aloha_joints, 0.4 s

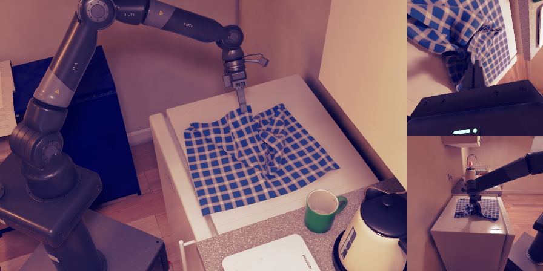R joints 10 43 -43 86 -11 62 17, 453 -484 965, -45 -41 -79, -68 -41 60, 2. Camera -564 -896 2038, 59 33 -74, 44 -90 -5
[0.176, 0.746, -0.753, 1.501, -0.195, 1.086, 0.295, 0.02]

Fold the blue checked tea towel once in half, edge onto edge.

[0.352, 0.578, -0.719, 1.544, 0.035, 1.133, 0.286, 0.00]
